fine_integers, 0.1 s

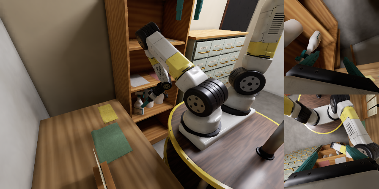R 355 29 1359, 0 0 -100, 0 100 0, 110. L 563 127 757, 46 35 -81, -60 80 0, 95. Camera -147 581 1363, 73 -44 -53, -51 -86 1
35481,2884,135852,4,-31413,-24,11000,56282,12668,75697,-8087,24072,2625,9499

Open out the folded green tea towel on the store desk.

35476,2885,135855,1,-31432,-14,11000,55000,15829,79476,-8061,24820,2417,9499
